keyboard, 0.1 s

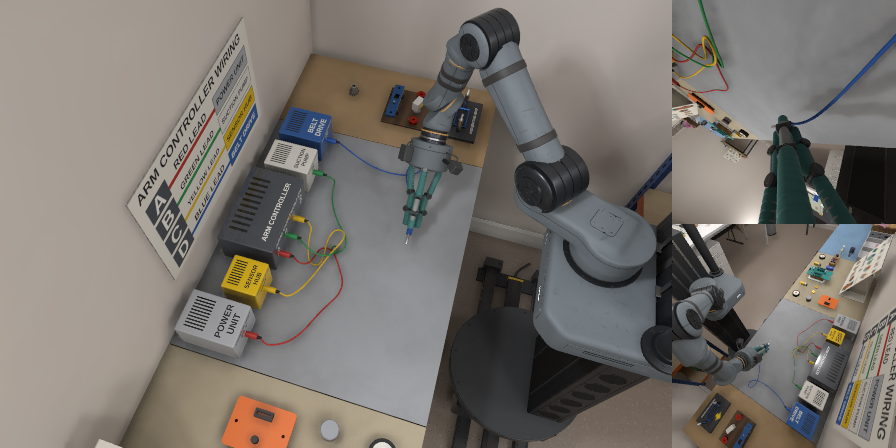R 178 1095 652, -21 70 -68, 20 71 67, 16. Camera 1963, -1 86 51, 100 1 0

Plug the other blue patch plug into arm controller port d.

> a13 r3 w3 e6 x8
